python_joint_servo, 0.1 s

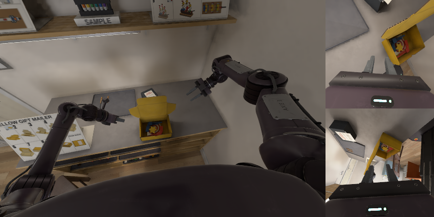R joints 81 33 -106 31 -82 64 -37, 571 -259 1069, -11 77 -63, -87 -38 -32, 36. L joints 19 36 -14 87 -78 -28 -117, 518 211 979, 24 -43 -87, -54 -81 25, 30. Torso joints 905. Base. Head -9 54. Camera 129 -10 1605, 57 -9 -82, -15 -99 0
right.servo_j([1.408, 0.571, -1.852, 0.549, -1.428, 1.117, -0.652])
right.gripper.move(0.036)
left.servo_j([0.335, 0.624, -0.244, 1.521, -1.364, -0.488, -2.035])
left.gripper.move(0.030)
torso.move(0.905)
base.move(0.000, 0.000, 0.000)
head.move(-0.150, 0.950)

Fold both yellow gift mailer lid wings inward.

right.servo_j([1.403, 0.543, -1.941, 0.544, -1.337, 1.278, -0.513])
left.servo_j([0.451, 0.655, -0.358, 1.449, -1.379, -0.393, -2.136])
left.gripper.move(0.036)
